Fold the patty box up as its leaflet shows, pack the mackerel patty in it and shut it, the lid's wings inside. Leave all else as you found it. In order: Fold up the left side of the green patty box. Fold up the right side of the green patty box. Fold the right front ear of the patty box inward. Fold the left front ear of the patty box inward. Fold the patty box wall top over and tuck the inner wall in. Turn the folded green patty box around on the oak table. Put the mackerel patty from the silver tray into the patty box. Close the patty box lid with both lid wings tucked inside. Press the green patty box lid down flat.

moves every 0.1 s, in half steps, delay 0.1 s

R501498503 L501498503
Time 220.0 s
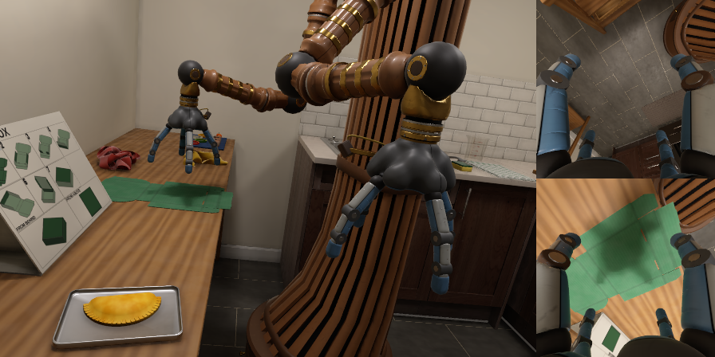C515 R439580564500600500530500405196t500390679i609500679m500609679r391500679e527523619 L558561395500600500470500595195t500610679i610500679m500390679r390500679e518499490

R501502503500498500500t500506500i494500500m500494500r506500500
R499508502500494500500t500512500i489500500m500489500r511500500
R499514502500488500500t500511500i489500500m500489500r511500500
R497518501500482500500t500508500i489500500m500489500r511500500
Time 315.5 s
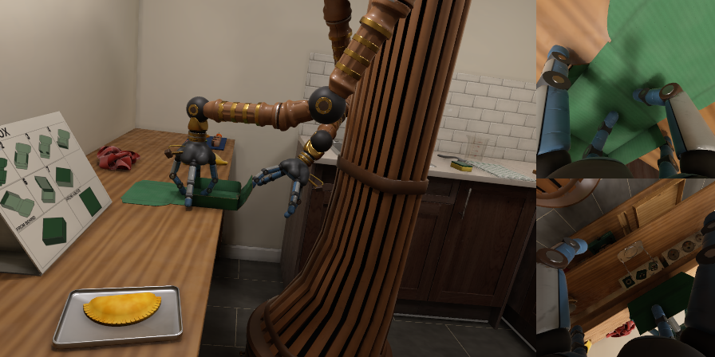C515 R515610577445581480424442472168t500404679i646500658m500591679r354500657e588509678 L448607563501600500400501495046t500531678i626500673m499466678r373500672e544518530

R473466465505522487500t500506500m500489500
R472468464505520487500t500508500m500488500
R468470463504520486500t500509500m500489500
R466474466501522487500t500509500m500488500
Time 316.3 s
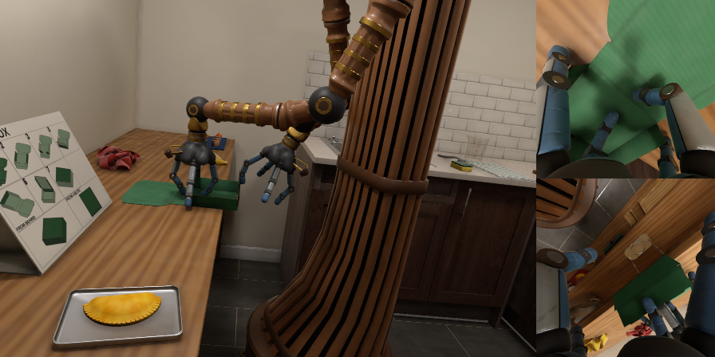C515 R503598566457590497410457494119t500423679i646500658m500561679r354500657e581518658 L448607563501600500400501495046t500531678i626500673m499466678r373500672e544518530

R467488497t500511500m501488500
R468490499t500512500m501488500
R474494500t500512500m501496500 L507512499
R480498500t500512500m500497501
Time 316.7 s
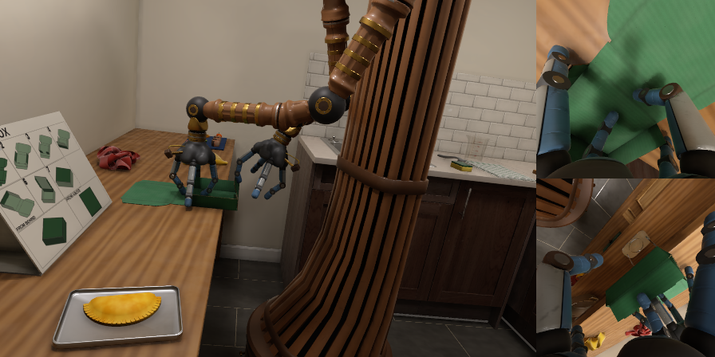C515 R495596565458591497409458495083t500438679i646500658m500541678r354500657e578519655 L448607563501600500400501495046t500531678i626500673m499466678r373500672e544518530

R486500498t500512500m500500501
R492502499t500512500
R497502501t500512500
Rt500504499i499500501m500495499r502500501
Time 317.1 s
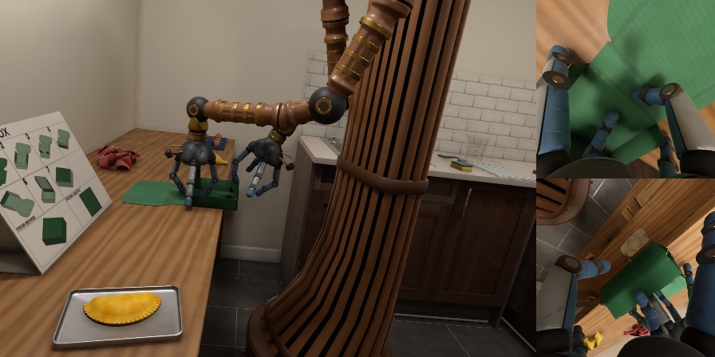C515 R492596565458591497410458495064t500454679i646500658m500537678r354500657e577520654 L448607563501600500400501495045t500531678i626500673m499466678r373500672e545518530

Rt500509496i493500506m500485495r505500504 L505514498
Rt500512494m500480491r507500506
Rt500509497i492500506m500488495r508500506
R501500498t500496504i505500496m500516506r496500497
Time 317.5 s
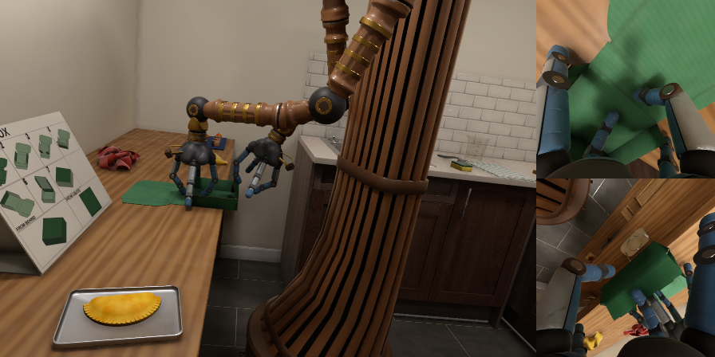C515 R492596565458591497410458495041t500464675i641500662m500524673r358500661e577520654 L448607563501600500400501495045t500531678i626500673m499466678r373500672e544518530

Rm500524510
Rm500526509
Rm500519505
Rm500514503
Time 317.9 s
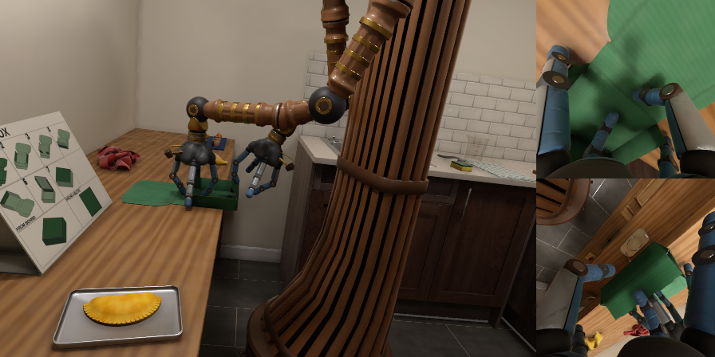C515 R493596565458591497409458495058t500461679i646500658m500538679r354500658e577520654 L448607563501600500400501495045t500531678i626500673m499466678r373500672e544518530

hold
Rm500506501
Rm500504501
Rm499502501
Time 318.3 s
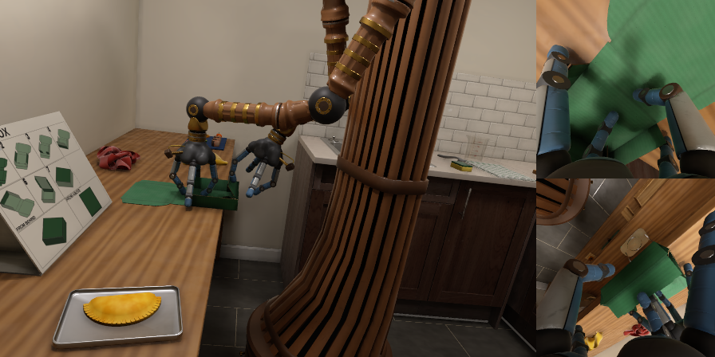C515 R493596565458591497409458495067t500460679i646500658m500546680r354500658e577520654 L448607563501600500400501495045t500531678i626500673m499466678r373500672e544518530

R500500500m499501501
Rm499500500
R504502500m500499500
R514502502m500498500
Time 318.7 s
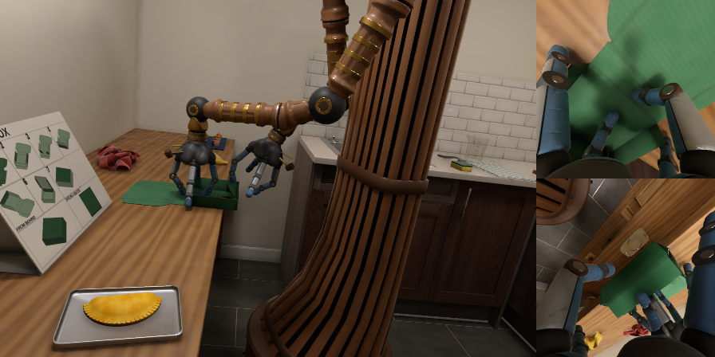C515 R492596565458591497410458495066t500460679i646500658m500545680r354500658e577520654 L448607563501600501400501495045t500531678i627500673m499466678r373500672e544518530

R522504500m500498500
R523504501m500497500
R522504500 L507512499i498500501
R522504500m500498499
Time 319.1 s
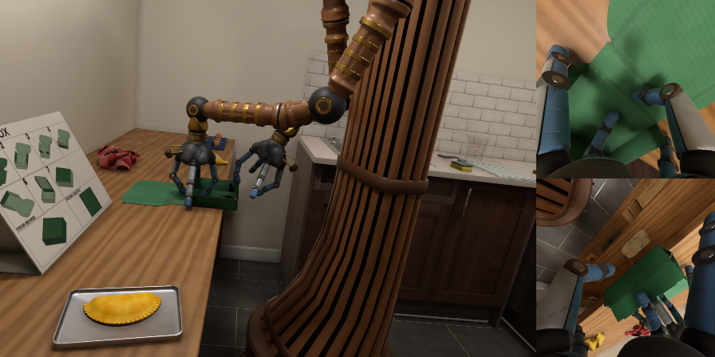C515 R496597565458591497409458495063t500460679i646500658m500542680r354500658e578519655 L448607563501600500400501495045t500531678i627500673m499466678r373500672e544518530

R517504501 Li498500501
R510502502m500499499
hold
L505514498
